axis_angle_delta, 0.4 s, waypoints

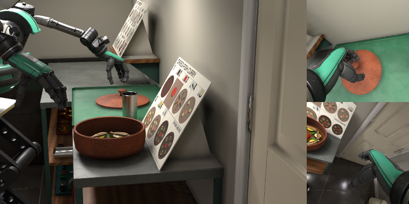R 340 -400 247, 1 0 -100, 100 0 1, 96, tips 15 -12 123, 21 106 124, 4 106 125, -13 107 122, -28 104 102. L 404 438 114, 14 -18 -97, -75 -67 2, 51, tips 15 -14 124, 21 -80 125, 4 -80 125, -13 -82 122, -28 -84 109. Base. Camera 736 -1566 582, -9 96 -27, 100 9 0

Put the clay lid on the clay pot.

right position: 0.0 0.0 0.0; thumb: 0.0 0.0 0.0; index: 0.0 0.0 0.0; ring: 0.0 0.0 0.0
left position: -1.4 5.4 0.0; rotation: 0.74 0.64 0.22 13.9; gripper: 5.3; thumb: 0.1 0.1 0.0; index: 0.0 0.0 0.0; middle: 0.0 0.0 0.0; ring: 0.0 0.0 0.0
